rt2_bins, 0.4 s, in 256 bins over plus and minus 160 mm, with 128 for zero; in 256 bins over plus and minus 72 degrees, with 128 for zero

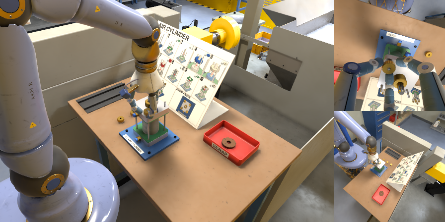R 394 31 164, 0 1 -100, 36 93 1, 28, tips 0 -22 146, 20 12 147, -19 11 147. Base. Camera 1 -407 646, 57 52 -64, 69 -72 3

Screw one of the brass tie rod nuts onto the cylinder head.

0 128 128 128 128 128 125 245 128 144 119 108 116 115 148 116 114 128 128 128
